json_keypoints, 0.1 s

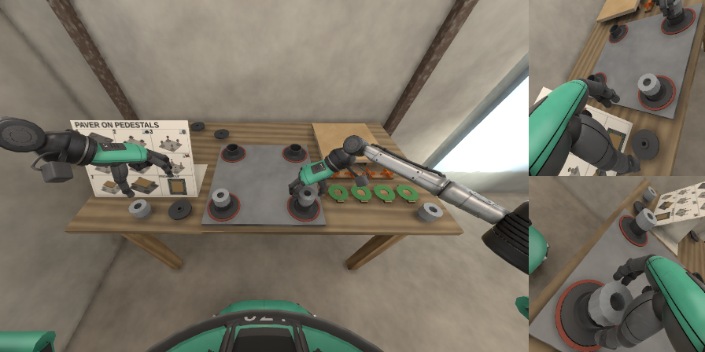R 466 -150 84, 0 0 -100, -7 100 0, 76, tips 15 1 124, 24 92 126, 6 92 125, -10 40 66, -21 39 59. L 401 298 232, 0 0 -100, -71 70 0, 84, tips 15 2 124, 23 -96 126, 6 -96 125, -10 -40 66, -21 -39 59. Base. Head 0 45. Camera 107 0 586, 66 0 -75, 0 -100 0
{"right": {"points": [466.3, -150.1, 203.5, 469.7, -198.0, 83.5, 463.3, -102.0, 83.6], "thumb": [15.3, 1.2, 124.4], "index": [23.6, 92.4, 125.5], "middle": [6.0, 92.4, 125.2], "ring": [-9.6, 40.5, 66.2], "little": [-21.0, 39.5, 59.5]}, "left": {"points": [400.4, 298.3, 351.7, 363.7, 334.3, 231.6, 437.6, 261.6, 231.9], "thumb": [15.3, 2.4, 124.5], "index": [23.4, -96.0, 125.5], "middle": [6.0, -96.4, 125.1], "ring": [-9.8, -39.8, 66.0], "little": [-21.2, -39.0, 59.2]}, "base": [0.0, 0.0, 0.000], "head": [-0.001, 0.785]}

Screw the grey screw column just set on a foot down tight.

{"right": {"points": [466.5, -150.1, 203.2, 483.0, -195.3, 83.2, 450.3, -104.6, 83.2], "thumb": [15.3, 1.5, 124.4], "index": [23.5, 92.7, 125.4], "middle": [6.0, 92.9, 125.2], "ring": [-9.6, 40.5, 65.5], "little": [-21.7, 39.6, 59.0]}, "left": {"points": [400.3, 298.5, 351.7, 363.5, 334.5, 231.5, 437.6, 261.5, 231.9], "thumb": [15.4, 2.8, 124.4], "index": [23.3, -95.9, 125.5], "middle": [6.1, -96.6, 125.1], "ring": [-9.8, -39.8, 66.1], "little": [-21.0, -39.0, 59.3]}, "base": [0.0, -0.1, 0.000]}
